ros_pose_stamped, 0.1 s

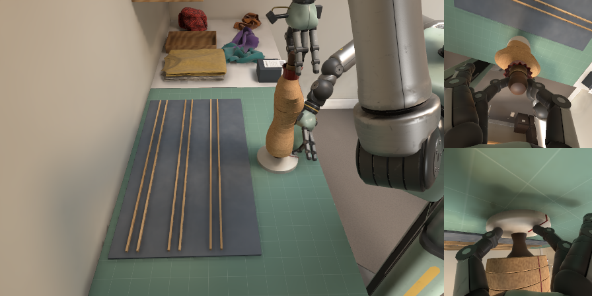R 392 -119 833, 13 61 -78, -98 21 1, 52, tips 0 -36 144, 23 103 129, 0 33 146, -23 101 131. L 404 -67 1200, -1 0 -100, 77 -64 -1, 23, tips 0 22 145, 23 -79 144, 0 -19 146, -23 -87 141. Base. Camera 85 694 1575, 45 -59 -67, -80 -60 0
right_pose: {position: {x: 0.3923, y: -0.1192, z: 0.8330}, orientation: {x: -0.592, y: 0.735, z: 0.210, w: 0.256}}
right_gripper: {position: 0.0520}
right_thumb: {thumb_x: 0.0000, thumb_y: -0.0362, thumb_z: 0.1442}
right_index: {index_x: 0.0230, index_y: 0.1028, index_z: 0.1288}
right_middle: {middle_x: 0.0000, middle_y: 0.0335, middle_z: 0.1460}
right_ring: {ring_x: -0.0230, ring_y: 0.1011, ring_z: 0.1306}
left_pose: {position: {x: 0.4036, y: -0.0673, z: 1.1999}, orientation: {x: -0.904, y: -0.427, z: 0.004, w: 0.004}}
left_gripper: {position: 0.0230}
left_thumb: {thumb_x: 0.0000, thumb_y: 0.0216, thumb_z: 0.1445}
left_index: {index_x: 0.0230, index_y: -0.0789, index_z: 0.1444}
left_middle: {middle_x: 0.0000, middle_y: -0.0191, middle_z: 0.1461}
left_ring: {ring_x: -0.0230, ring_y: -0.0870, ring_z: 0.1413}
base: {forward: 0.0000, left: 0.0000, turn_left: 0.000}

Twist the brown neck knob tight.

right_pose: {position: {x: 0.3921, y: -0.1201, z: 0.8298}, orientation: {x: -0.591, y: 0.737, z: 0.210, w: 0.252}}
right_gripper: {position: 0.0515}
right_thumb: {thumb_x: 0.0000, thumb_y: -0.0352, thumb_z: 0.1453}
right_index: {index_x: 0.0230, index_y: 0.1032, index_z: 0.1283}
right_middle: {middle_x: 0.0000, middle_y: 0.0336, middle_z: 0.1466}
right_ring: {ring_x: -0.0230, ring_y: 0.1035, ring_z: 0.1290}
left_pose: {position: {x: 0.4052, y: -0.0672, z: 1.2012}, orientation: {x: -0.977, y: -0.213, z: 0.003, w: 0.004}}
left_gripper: {position: 0.0086}
left_thumb: {thumb_x: 0.0000, thumb_y: -0.0055, thumb_z: 0.1319}
left_index: {index_x: 0.0230, index_y: -0.0784, index_z: 0.1446}
left_middle: {middle_x: 0.0000, middle_y: 0.0204, middle_z: 0.1237}
left_ring: {ring_x: -0.0230, ring_y: -0.0868, ring_z: 0.1414}
base: {forward: -0.0001, left: -0.0001, turn_left: 0.000}
